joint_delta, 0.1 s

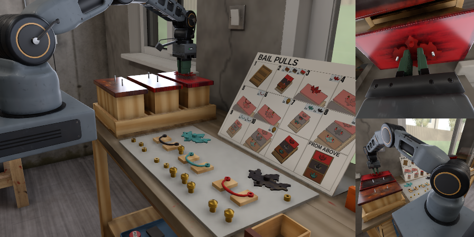R joints -14 59 53 0 68 21, 653 152 175, 0 0 -100, 12 99 0, 15. Torso joints 581. Base. Camera -81 -795 376, 56 76 -32, 80 -60 0

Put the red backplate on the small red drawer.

R499503504500492501485 B500500500
